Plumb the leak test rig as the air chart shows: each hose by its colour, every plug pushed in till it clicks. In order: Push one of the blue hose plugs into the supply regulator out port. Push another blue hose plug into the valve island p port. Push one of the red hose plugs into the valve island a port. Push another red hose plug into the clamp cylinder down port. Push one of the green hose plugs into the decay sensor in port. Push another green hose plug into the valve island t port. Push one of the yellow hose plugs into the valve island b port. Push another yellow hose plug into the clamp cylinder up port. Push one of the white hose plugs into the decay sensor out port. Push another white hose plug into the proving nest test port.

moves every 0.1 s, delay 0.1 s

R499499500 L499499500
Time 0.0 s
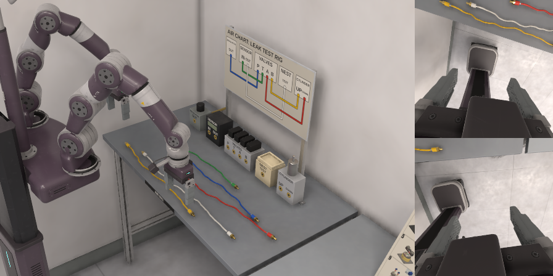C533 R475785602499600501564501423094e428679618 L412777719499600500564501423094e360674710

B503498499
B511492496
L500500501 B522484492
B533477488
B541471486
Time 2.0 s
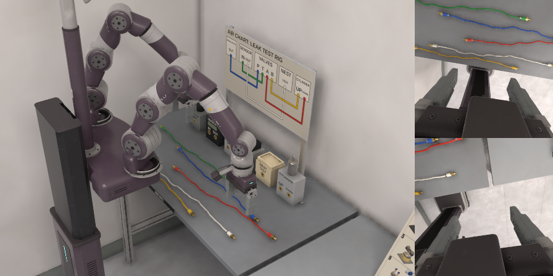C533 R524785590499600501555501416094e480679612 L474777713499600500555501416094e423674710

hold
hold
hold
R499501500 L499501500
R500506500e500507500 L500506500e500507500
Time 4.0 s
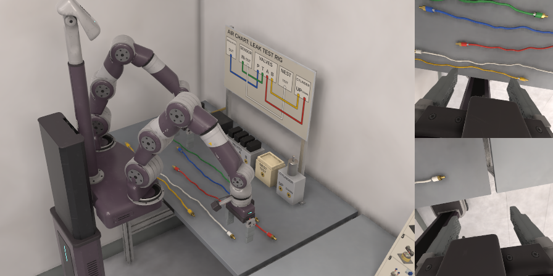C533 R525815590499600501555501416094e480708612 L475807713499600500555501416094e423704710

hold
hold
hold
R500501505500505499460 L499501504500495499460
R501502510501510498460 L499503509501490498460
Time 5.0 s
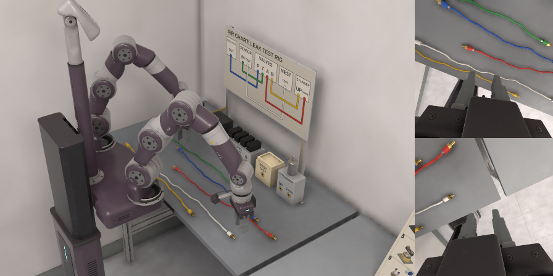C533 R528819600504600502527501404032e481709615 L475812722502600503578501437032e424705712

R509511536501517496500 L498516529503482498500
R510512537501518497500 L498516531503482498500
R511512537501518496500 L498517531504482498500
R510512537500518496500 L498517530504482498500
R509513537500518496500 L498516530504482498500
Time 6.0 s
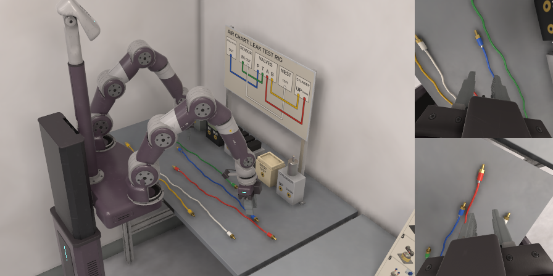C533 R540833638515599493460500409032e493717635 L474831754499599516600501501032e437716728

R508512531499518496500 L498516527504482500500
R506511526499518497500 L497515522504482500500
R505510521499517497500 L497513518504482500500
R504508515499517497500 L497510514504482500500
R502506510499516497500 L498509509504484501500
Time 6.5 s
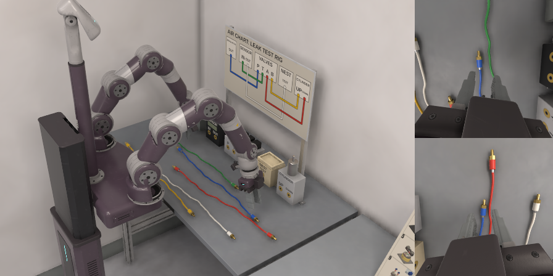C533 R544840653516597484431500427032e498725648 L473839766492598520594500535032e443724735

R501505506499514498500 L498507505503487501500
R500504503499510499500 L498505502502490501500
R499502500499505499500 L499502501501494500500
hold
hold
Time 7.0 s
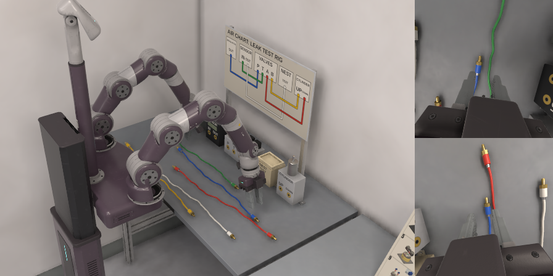C533 R545842655515597479419500442032e499729652 L473842769486597522585500553032e446729737

hold
hold
R499499500 L499499500
R499498500
hold
L499499499
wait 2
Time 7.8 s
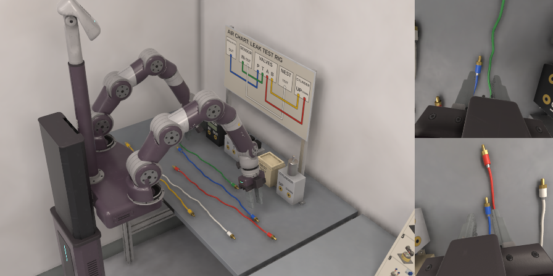C533 R545842655515597479419500442032e499729652 L473842769487597522585500552032e446729737

R493499508502501501500 L497504499500500500493
R488501517504502503500 L494510498
R486506522505502504500 L492514498500499500500
R486513522507502505500 L491515498500498500500
R490520516507502504500 L493517498500498500500
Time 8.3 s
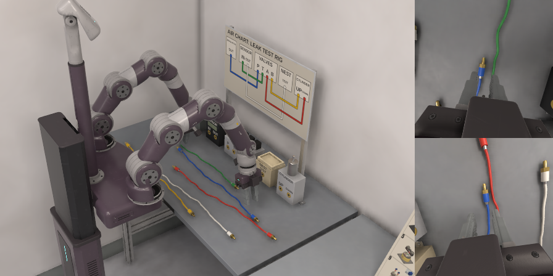C533 R540844662510598484417500444032e499729654 L470847768486597522585500553025e447731738

R495524507506502504500 L495519498
R498523502504501503500 L497518499
R499519500 L498514499
R499513500 L499509499
R498509500 L499505500
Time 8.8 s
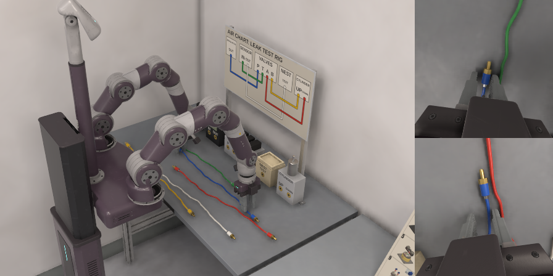C533 R539856666505599491416499446032e504737656 L469856767485597521584501554025e450738740

hold
L498501500500499500500
hold
hold
R500501499
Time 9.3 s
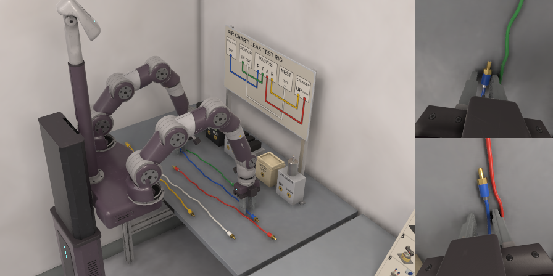C533 R539857666505599491416500446032e505739657 L469857767485597521583500555025e450738740

R500502498
hold
hold
R500501499500500499500 L499501499
R499501499 L500500498
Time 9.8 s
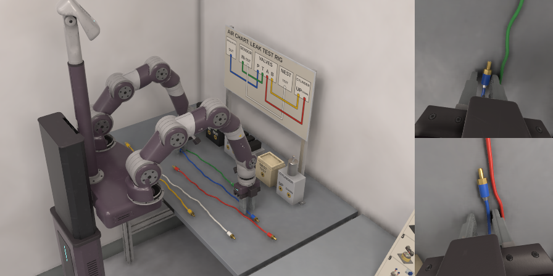C533 R539857666505599491416500446032e505739657 L469857767486597521583500555025e450738740

R496501497
R493501495
R494501492 L500500498
R498501490
R504501488
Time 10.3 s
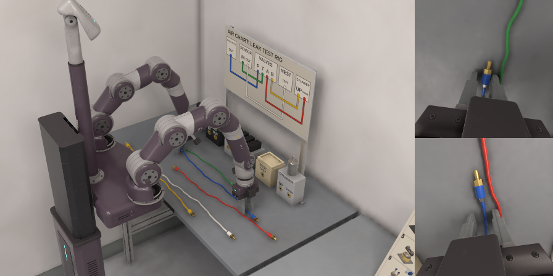C533 R537857664506599492416501446032e504738656 L469857767485597521583501555025e450738740

R509501485
R511500484496500497500
R511500484492500494500
R508500487490499493500
R506499491491499493500
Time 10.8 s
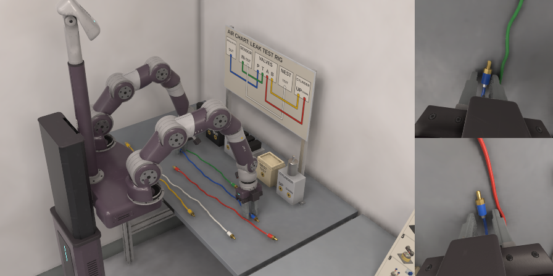C533 R541857657510598485416500446032e505738653 L469857767485597521583500555025e450739740

R504500494
R503500497498500498500
hold
R500500499499500499468 L500500499500500499475
hold
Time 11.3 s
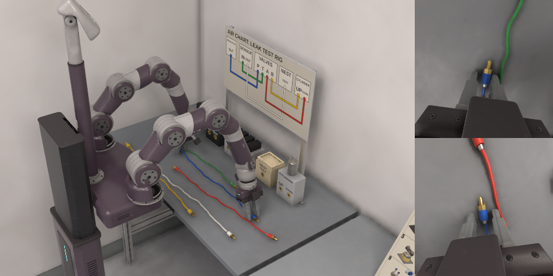C533 R543857655514597479416500446032e504739655 L469857767485597521583501555025e451739740

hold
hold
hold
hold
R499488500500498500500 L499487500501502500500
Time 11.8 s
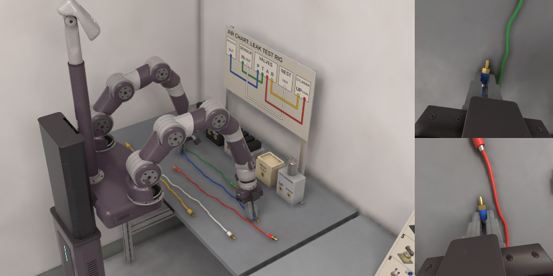C533 R543857655514597478416500446013e504740655 L469857767486597521583500555013e450738740

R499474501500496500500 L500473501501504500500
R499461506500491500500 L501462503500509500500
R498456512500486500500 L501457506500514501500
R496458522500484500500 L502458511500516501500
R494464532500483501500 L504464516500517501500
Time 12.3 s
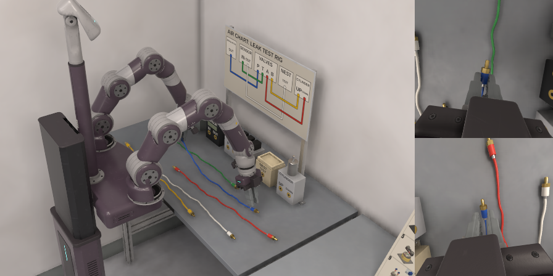C533 R543840659519596481426501433007e497728653 L471840769490597524592499540013e444727737

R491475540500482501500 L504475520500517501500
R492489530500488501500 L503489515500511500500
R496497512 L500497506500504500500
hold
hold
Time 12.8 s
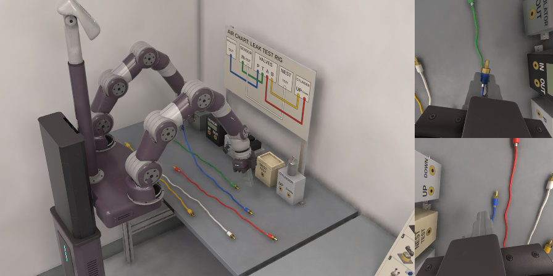C533 R540832673521597485441500419000e490722657 L472831776494597525598500521013e438721737

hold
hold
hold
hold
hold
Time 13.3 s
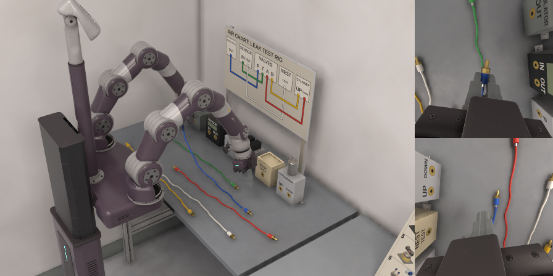C533 R540832672521597485441500419000e490722657 L472831775494597525598500521013e438721737

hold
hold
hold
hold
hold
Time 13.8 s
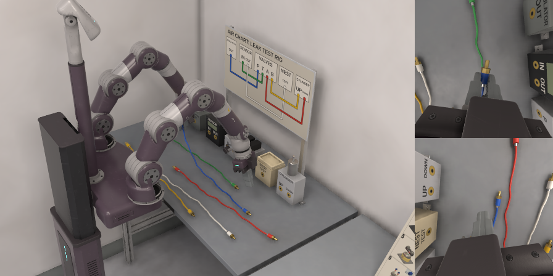C533 R540832672521597485441500419000e490722657 L472831775494597525598500521013e438721737

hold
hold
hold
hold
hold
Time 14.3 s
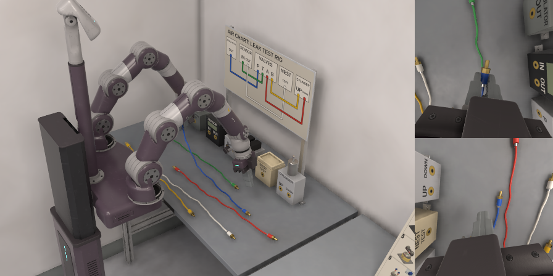C533 R540832672521597485441500419000e490722657 L472831775494597525598500521013e438721737

hold
R496504494500504500532
R493511488500509500500
R490518483500512500500
R488522480500513500500
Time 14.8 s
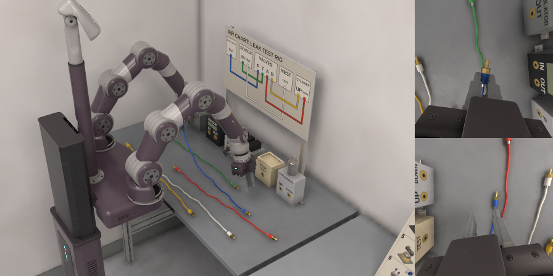C533 R539835669519597483434500425032e491723657 L472831775494597525598500521013e438721737

R490518483500511500500
R494511490500509500500
R497505496
L499499500
hold
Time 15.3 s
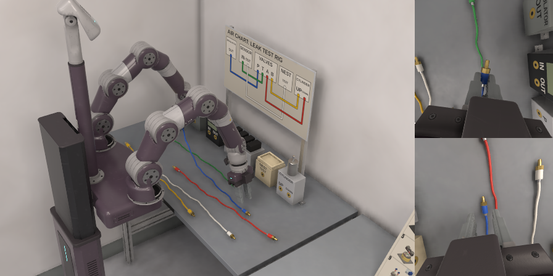C533 R535843663516597480423500436032e493727657 L472831775494597525598500521013e438721737

hold
R503506499500502500500
R506513499500503500500
R505519499500503499500
R502523500500502499500
R500522500
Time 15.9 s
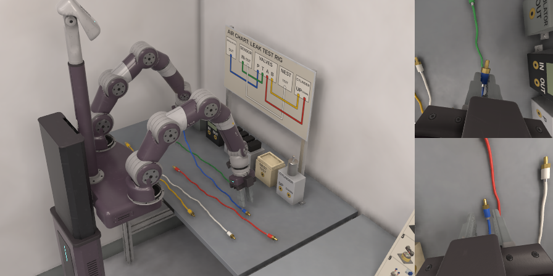C533 R537847663516597480421500438032e497732658 L472831775494597525598500521013e438721737

R499517500
R499512500
R498508499
R497503498
R495501496
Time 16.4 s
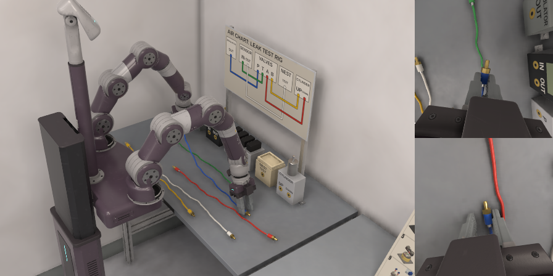C533 R537857663516597479421500439032e500739660 L472831775494597525598500521013e438721737

R494501498
R494501500
R494501502
R494501503500500501468
hold
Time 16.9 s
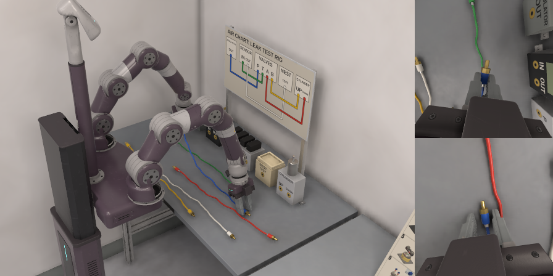C533 R536857663516596479421501439032e499738660 L472831775494597525598500521013e438721737

hold
R499500501
hold
hold
hold
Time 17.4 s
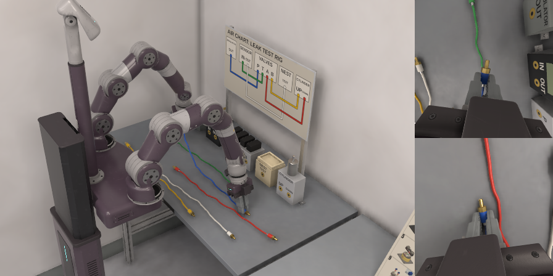C533 R535857664515597479421500439013e499738660 L472831776494597525598500521013e438721737

R499487500500499499500 L499499500500501500500
R500473502500496500500 L500499500500503500500
R500461506500491500500 L500499502500507500500
R499456512500486500500 L501499505500512500500
R498457523500483500500 L502499509500514500500
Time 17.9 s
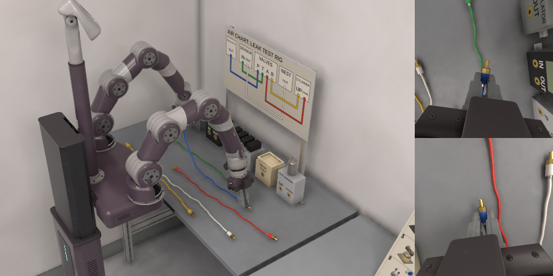C533 R535847665518596481425501434013e495731659 L473831776495597525599501516013e438721738

R497464532499482501500 L502499513500514500500
R494476541499482501500 L501499516500514499500
R491487548500482501500 L500499518500514499500
R487494552500483500500 L500499520501514500500
R486497553501483500500 L499499520501513500500
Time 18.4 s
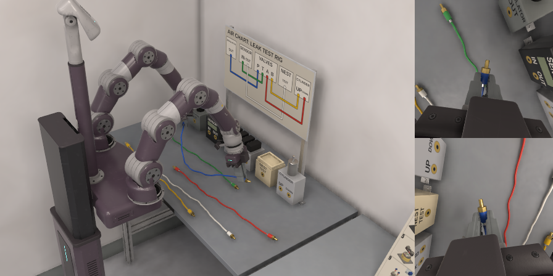C533 R533831684523596486451499413013e485722663 L474831783503597525599500489013e437722742

R485499553501483501500 L498499519500513500500
R485499553501483501500 L498498519500513500500
R485499553501483500500 L498499518500513500500
R484499552501483500500 L497499518501513500500
R481500551501483500500 L496498517501513500500
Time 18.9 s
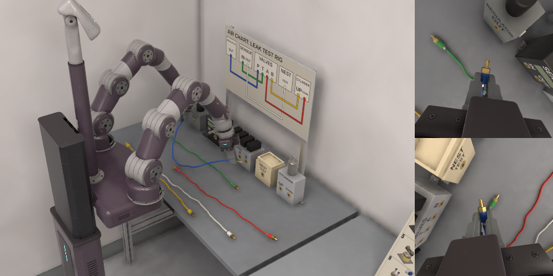C533 R526831713525597494480499402013e480727676 L474831794509597523593500464013e434724748

R478499550501483500500 L495498516500514500500
R475499548501482500500 L493498515500514500500
R473500544501481500500 L492499514501514500500
R475502538501481500500 L492502511501514500500
R479506531500481501500 L494506508500514501500
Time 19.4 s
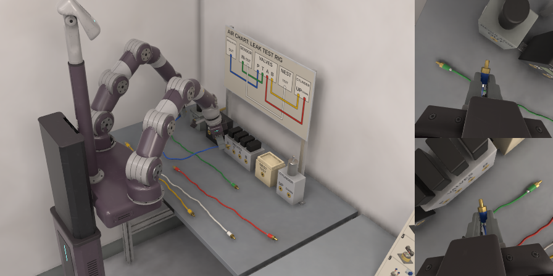C533 R516831738526597502510499400013e474734688 L471831803515597521583500444013e431726754

R484514522500481501500 L496513505500515501500
R489522515501481500500 L497520503500515500500
R495529509501482500500 L499526501501514500500
R500531505501484500500 L502528501501512500500
R506525505501490500500 L507524503500508500500
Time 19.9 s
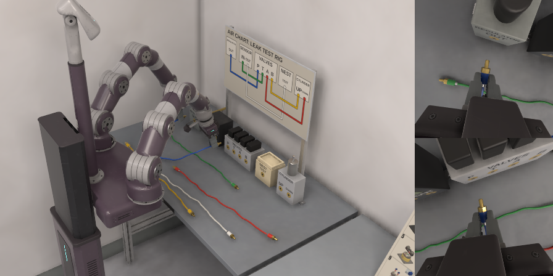C533 R507841752523597511546499411013e472742694 L469841807519597516562500422013e430732761

R510517505501495500500 L510516505500504500500
R507509503 L507507503
R502502500500499500500
hold
hold
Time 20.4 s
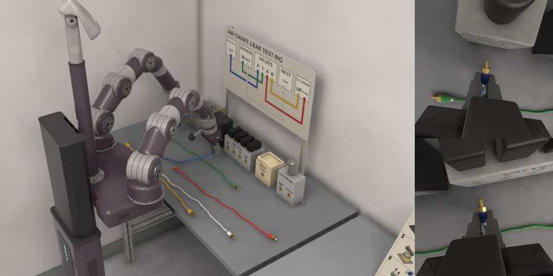C533 R510849754521597514555500417013e475750696 L473849810520597514556500417013e433740764

hold
hold
hold
R501499498 L500498498
hold
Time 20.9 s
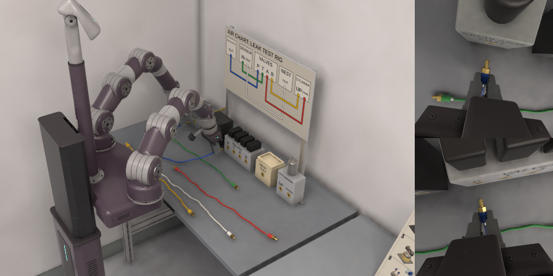C533 R510849754521597514555500417013e475750696 L472849810520597514556500417013e433740764

hold
hold
R506500503 L506500504500501500500
R512500506501501500500 L511501508
R514500507 L513501508
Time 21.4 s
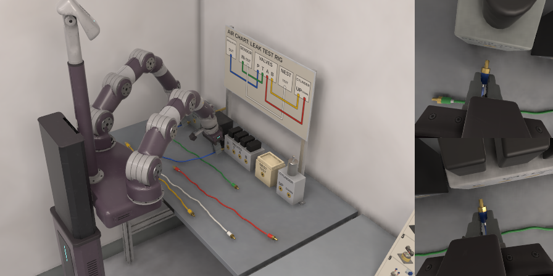C533 R512849755521597514555500417013e476751696 L474849811520597513555500416013e434741765

R513499507 L512499507
R510499505 L509497505
R507498503 L506497503
R506499502 L504498502
R504499501
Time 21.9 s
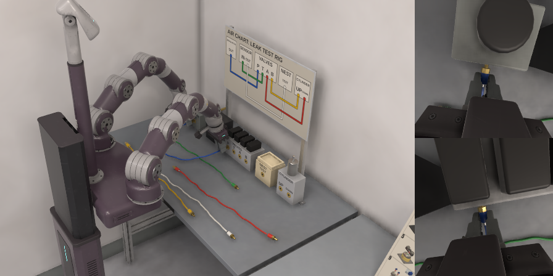C533 R517849758521597514555500416013e479756697 L479849814520597513555500416013e436745766

hold
hold
R505498501 L505497502
R508498503 L508497504
R510498505 L510496506
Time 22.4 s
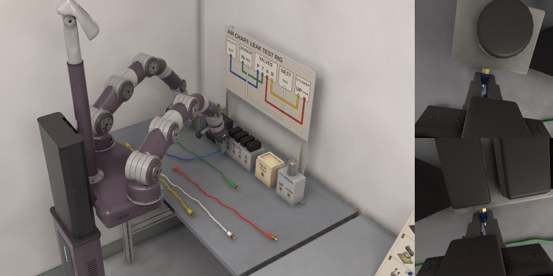C533 R518849759520597514555500416013e479757698 L480849815520597513555500417013e437746766

R511498506 L509496505
R512497507 L511496506
R511497506 L512496507
hold
hold
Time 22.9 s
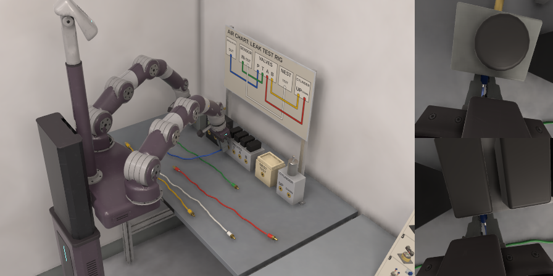C533 R519849760519597512555500416013e481761698 L481849816519597512555500417013e438749767

R506498502 L504497502
R501498499502500497519 L501498499502500498519
R500498498 L500498499
hold
L498497498
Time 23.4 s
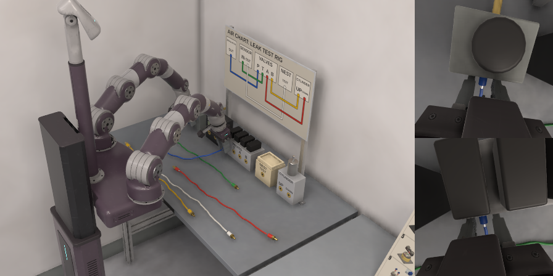C533 R520849760521597513555500416032e480758698 L482849816520597514555500416032e438747766

R497495498 L497494497
R498483497 L497484496
R499472493500502500500 L497473494500498500500
R500474481500508500500 L495473487500492500500
R503483469500513500500 L493482480500485500500
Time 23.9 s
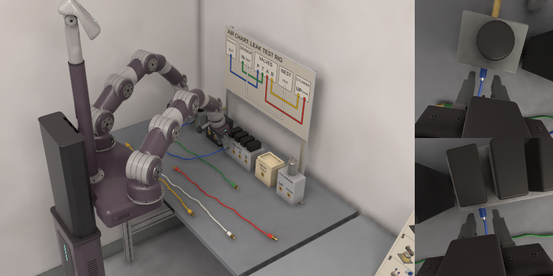C533 R519842758522597513553500415032e479752696 L481841814520597515558500418032e436742764

R506492462500516500500 L493491475500482499500
R510497458500516500500 L494497472500481499500
R514499453500516501500 L495500469499481500500
R516500448500516501500 L496499467499482500500
R516500445500515500500 L497499465499483500500
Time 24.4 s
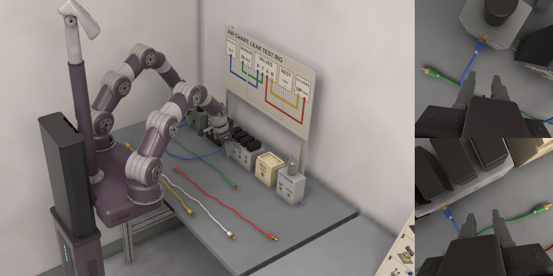C533 R524838736525597507526501403032e480739687 L477839800515597521582500442032e436731755

R516499445499514500500 L496499464500484500500
R517500445499514500500 L496499464500484500500
R517500445500514500500 L496500464499484500500
R517500445500514500500e513489478 L496500464499484500500
R517500445499514500500e514490479 L496499464500484500500
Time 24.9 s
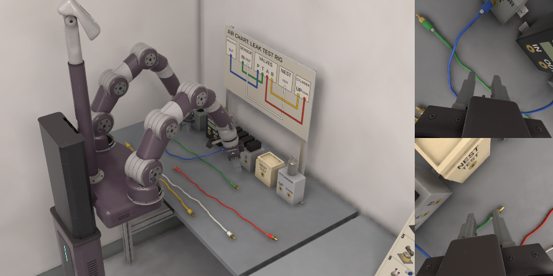C533 R533839706525597501500501400032e485730674 L475838781508597524595500469032e438726744

R517500445499514500500 L496500464500484500500
R517500445499515500500 L495500464499484500500
R517499445499515499500 L495499464499484500500
R516499446499514499500 L495500464499484500500
R516499446499514500500 L496501464499484500500
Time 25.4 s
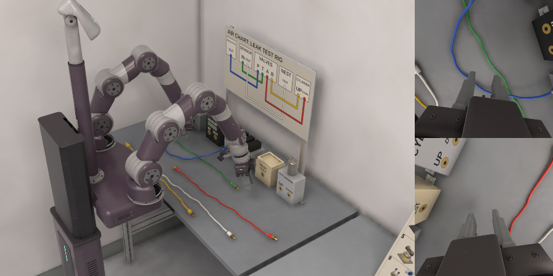C533 R542839677525597494473501404032e492726660 L472838762501597526600500499032e439723732

R516500446499514500500 L496501464499484500500
R517501446499514500500 L496501464499483499500
R517501446499515500500e507502486 L495502465499483499500e507499483
R515503449499516499500e512506476 L495504467499482500500
R514505453500516499500e513508478 L495506469499481500500
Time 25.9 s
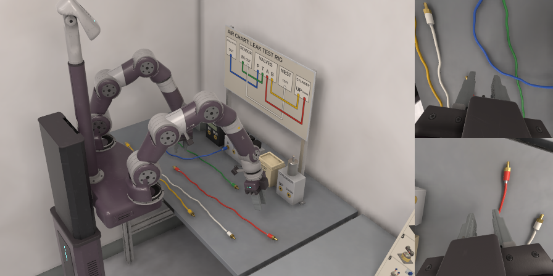C533 R550840648522597487448500415032e498726646 L470839743493596525596499529032e441722721

R512505461499516500500e512509482 L496506474499481500500
R509504468499516500500e510508487 L497506479499482500500
R506503477499513499500e508507491 L497505485499485500500
R504502485499510499500 L497503490499489500500
R501501492 L498501495499494500500
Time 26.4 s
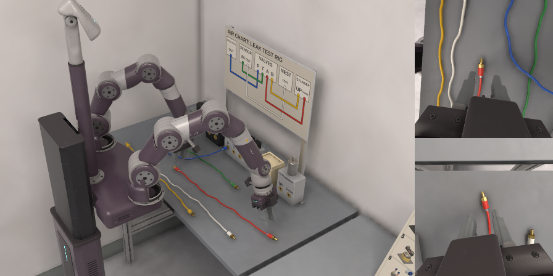C533 R555843630518597482427500432032e504730636 L468842731485596522582499557032e444725715

hold
hold
L498500500
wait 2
R498498501 L498499501
R498498502
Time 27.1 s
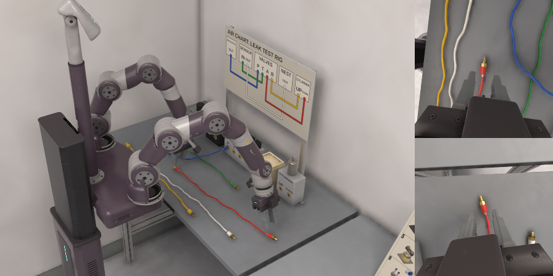C533 R556843629517597481425500434032e505731636 L468842730484596521580500560032e445725714

L498500501
hold
hold
hold
R499511499500498500500 L498511501500497500500
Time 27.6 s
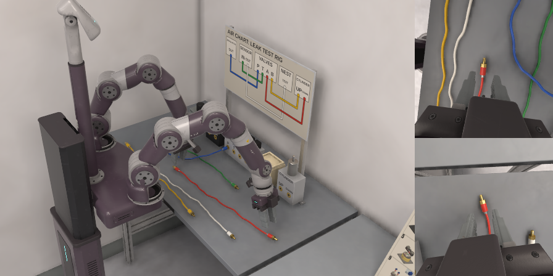C533 R556843629517597481425500434032e504730636 L468843730485597521580500560032e445725714

R500523499500495500500 L498523501499495500500
R500527499500495500500 L499527500499495500500
R500524500500496500500 L500525500500497499500
R499519500 L499519500
R499511500 L498512500500499499500
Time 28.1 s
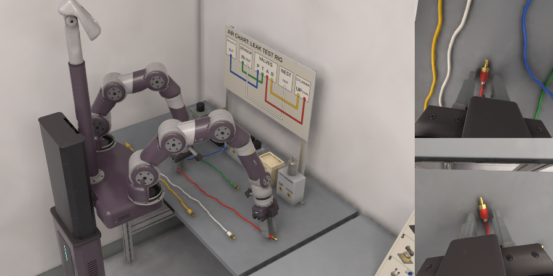C533 R556855629518597482430499429032e509738636 L468855731483597519576500565032e451734716

R498504500 L498505500
hold
hold
R498500500500500500468 L499501501500501500468
hold
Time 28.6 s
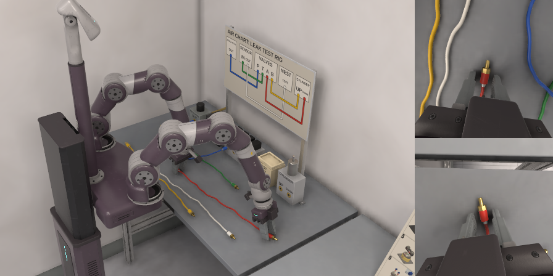C533 R556857629518597482430500428032e510741636 L468857730483597519575500566029e452736716

hold
hold
hold
hold
R500488501500499499500 L500488502500501499500
R501474502500496499500 L502475503500504499500
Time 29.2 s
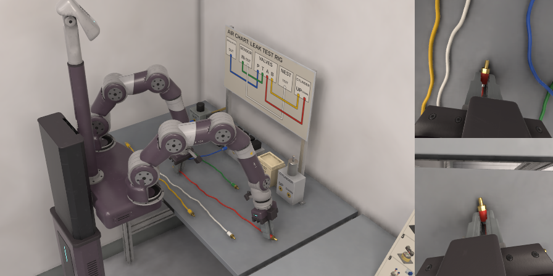C533 R556857629518597482430500428013e510741636 L468856730483597519576500565013e452736716

R502461504500492500500 L504463504500509500500
R503457507500489501500 L509457505501514501500
R505459511500487501500 L517459507501517501500
R508465515500486500500 L523465509500518501500
R510474519500485500500 L528475510500518500500
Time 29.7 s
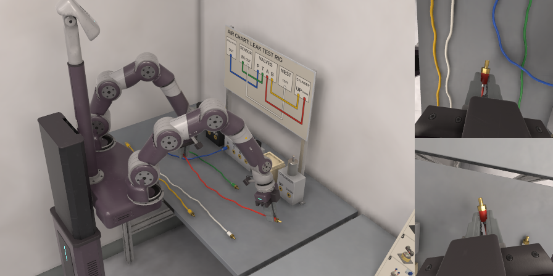C533 R559837632522597486445500417013e503728636 L474836733489597523589500546013e444723715

R510483521500485500500 L532484510500518500500
R509491522500486500500 L534492509501518500500
R508496524500486500500 L534496507501519499500
R507498524500485500500 L534498506500519499500
R507498524501485500500 L535498506500518499500
